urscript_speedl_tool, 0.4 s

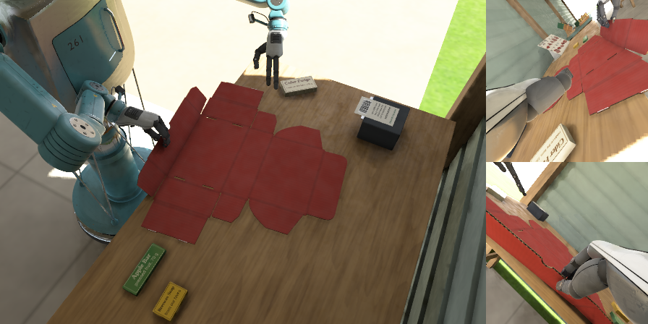R -227 855 686, 43 89 -15, 84 -45 -31, 0, tips 15 39 124, 20 52 125, 4 53 124. L 89 855 959, -1 97 -24, 3 24 97, 44, tips 64 -89 69, 27 -144 97, 4 -153 103. Base. Camera 1689, 0 81 58, 100 0 0

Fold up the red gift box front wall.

speedl(in_tool([-0.002, 0.059, -0.045, 0.47, 0.01, 0.00]), a=5) # right
rq_move(254) # right
set_thumb([0.000, 0.000, 0.000]) # right
set_index([0.000, 0.000, 0.000]) # right
set_middle([0.000, 0.000, 0.000]) # right
speedl(in_tool([0.000, 0.000, 0.000, 0.00, 0.00, 0.00]), a=5) # left
rq_move(137) # left
set_thumb([0.000, 0.000, 0.000]) # left
set_index([0.000, 0.000, 0.000]) # left
set_middle([0.000, 0.000, 0.000]) # left
set_base([0.000, 0.000, 0.000])
